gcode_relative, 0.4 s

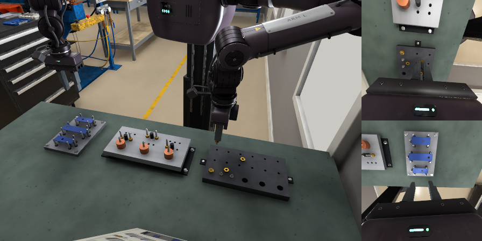R 403 -283 183, 0 0 -100, 34 -94 0, 34. L 322 249 115, 0 1 -100, -97 -23 0, 5. Base. Camera 824 395 571, -69 -38 -61, -49 87 0

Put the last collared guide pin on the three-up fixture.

T1 G91 G1 X-0.1 Y-0.7 Z-0.1
T2 G91 G1 X25.8 Y-60.8 Z-0.3 A0.0 B0.0 C0.0 S0.0
